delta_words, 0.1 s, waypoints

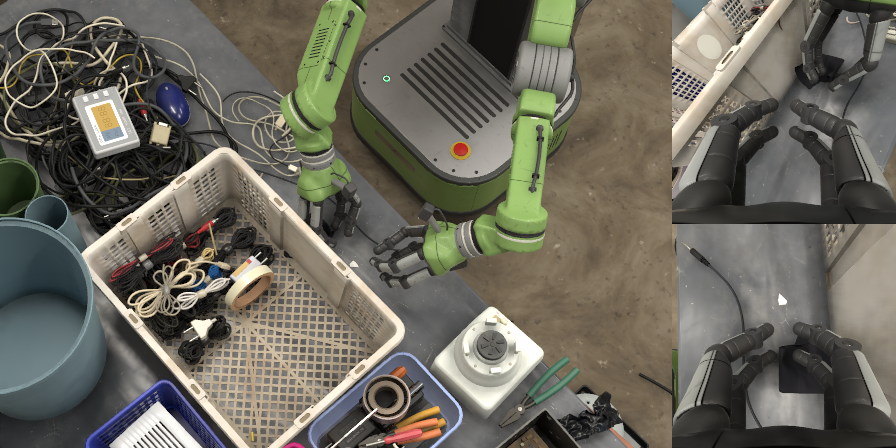R 15 1766 776, 17 84 -51, -76 -21 -61, 20, tips 18 -18 147, 18 18 147, -18 18 147, -18 -18 147. L 101 1703 691, -83 55 -3, 24 40 89, 12, tips 18 14 147, 18 -14 147, -18 -14 146, -18 14 147. Camera 1795, 1 91 41, 100 -1 0

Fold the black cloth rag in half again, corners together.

R right 0 tipleft 1 close 10t500505500i500495500m500495500r500506500 L away 1 tipaway 1 ccw 1 open 1t500500500i500500500m500500500r500500500
